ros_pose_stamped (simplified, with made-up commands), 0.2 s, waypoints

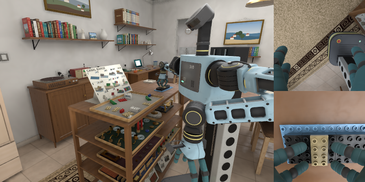R -6 -688 34, 3 -4 -100, -80 -61 0, 36, tips 19 -27 111, 19 26 110, -19 27 111, -19 -27 111. L 283 342 -1, 0 0 -100, 0 -100 0, 112, tips 19 66 131, 19 -66 131, -19 -66 131, -19 66 131. Base. Camera 544 734 421, -19 -94 -27, -98 20 -2
right_pose: {position: {x: -0.0061, y: -0.6882, z: 0.0340}, orientation: {x: 0.896, y: -0.444, z: 0.020, w: 0.011}}
right_gripper: {position: 0.0361}
right_thumb: {thumb_x: 0.0186, thumb_y: -0.0265, thumb_z: 0.1108}
right_index: {index_x: 0.0186, index_y: 0.0258, index_z: 0.1102}
right_middle: {middle_x: -0.0186, middle_y: 0.0271, middle_z: 0.1114}
right_ring: {ring_x: -0.0186, ring_y: -0.0265, ring_z: 0.1108}
left_pose: {position: {x: 0.2832, y: 0.3424, z: -0.0006}, orientation: {x: -1.000, y: 0.000, z: 0.000, w: 0.001}}
left_gripper: {position: 0.1117}
left_thumb: {thumb_x: 0.0185, thumb_y: 0.0661, thumb_z: 0.1310}
left_index: {index_x: 0.0186, index_y: -0.0661, index_z: 0.1310}
left_middle: {middle_x: -0.0186, middle_y: -0.0661, middle_z: 0.1310}
left_ring: {ring_x: -0.0186, ring_y: 0.0661, ring_z: 0.1310}
base: {forward: 0.0000, left: 0.0000, turn_left: 0.000}

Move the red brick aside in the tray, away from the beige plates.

right_pose: {position: {x: 0.0027, y: -0.6806, z: 0.0593}, orientation: {x: 0.896, y: -0.444, z: 0.020, w: 0.011}}
right_gripper: {position: 0.0352}
right_thumb: {thumb_x: 0.0186, thumb_y: -0.0255, thumb_z: 0.1098}
right_index: {index_x: 0.0186, index_y: 0.0258, index_z: 0.1105}
right_middle: {middle_x: -0.0186, middle_y: 0.0266, middle_z: 0.1098}
right_ring: {ring_x: -0.0186, ring_y: -0.0255, ring_z: 0.1098}
left_pose: {position: {x: 0.2832, y: 0.3424, z: -0.0011}, orientation: {x: -1.000, y: 0.000, z: 0.000, w: 0.001}}
